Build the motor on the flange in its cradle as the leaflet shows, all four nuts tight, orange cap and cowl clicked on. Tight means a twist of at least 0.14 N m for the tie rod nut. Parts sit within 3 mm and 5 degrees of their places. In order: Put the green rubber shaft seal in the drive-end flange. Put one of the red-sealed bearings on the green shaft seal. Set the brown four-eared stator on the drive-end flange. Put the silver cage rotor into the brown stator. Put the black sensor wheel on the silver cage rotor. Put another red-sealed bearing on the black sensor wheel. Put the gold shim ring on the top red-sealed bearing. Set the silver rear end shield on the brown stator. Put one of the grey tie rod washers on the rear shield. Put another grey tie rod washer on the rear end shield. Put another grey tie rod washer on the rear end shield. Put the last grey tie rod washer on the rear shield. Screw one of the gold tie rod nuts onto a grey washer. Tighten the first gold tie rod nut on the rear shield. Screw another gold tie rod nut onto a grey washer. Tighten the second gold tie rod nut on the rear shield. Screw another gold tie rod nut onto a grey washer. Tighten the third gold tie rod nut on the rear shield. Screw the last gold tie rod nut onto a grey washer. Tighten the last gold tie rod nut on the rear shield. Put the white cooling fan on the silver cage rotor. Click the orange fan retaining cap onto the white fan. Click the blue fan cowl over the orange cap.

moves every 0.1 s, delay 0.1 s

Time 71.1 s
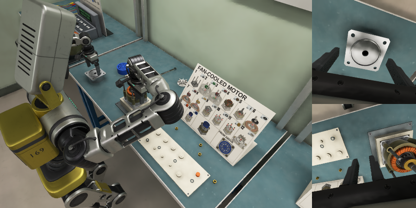C547 R481681412500600501437500578025e509616346 L401700508500600499432501573110e335639480

R512543457
R512543457e511519462
R512540459e507517465
R510536463
R507527472
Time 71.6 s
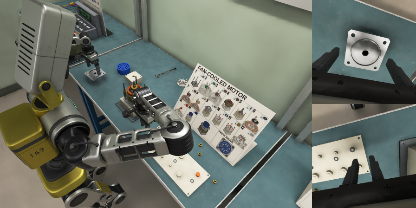C547 R487703390500600500437500578025e515626327 L401700508500600499432501573110e335639480

R505518482500499500500
R503509491
hold
hold
hold
hold
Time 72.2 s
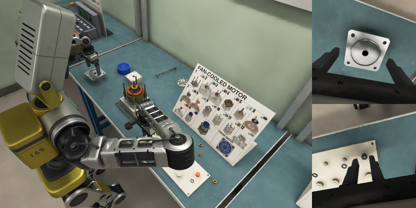C547 R488708385500600500437499577025e515629322 L401700508500600500432501573110e335639480

L500507502
L500514504
L500520504
L500522502
L500523500
